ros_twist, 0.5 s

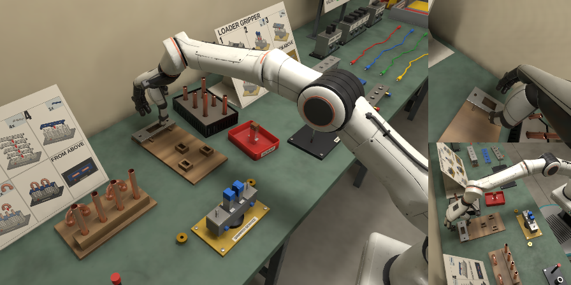R 898 -172 78, -1 0 -100, 97 -26 -1, 66, tips 21 23 177, 33 110 178, 9 110 178, -14 57 94, -31 56 85. Base. Camera 314 508 724, 35 -67 -66, -88 -47 1

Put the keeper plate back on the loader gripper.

twist: {linear: {x: -0.001, y: -0.002, z: -0.013}, angular: {x: 0.00, y: 0.00, z: 0.00}}
gripper: {position: 0.066}
thumb: {thumb_x: 0.000, thumb_y: 0.000, thumb_z: 0.000}
index: {index_x: 0.000, index_y: 0.000, index_z: 0.000}
middle: {middle_x: 0.000, middle_y: 0.000, middle_z: 0.000}
ring: {ring_x: 0.000, ring_y: 0.000, ring_z: 0.000}
little: {little_x: 0.000, little_y: 0.000, little_z: 0.000}
cmd_vel: {linear: {x: 0.000, y: 0.000}, angular: {z: 0.000}}
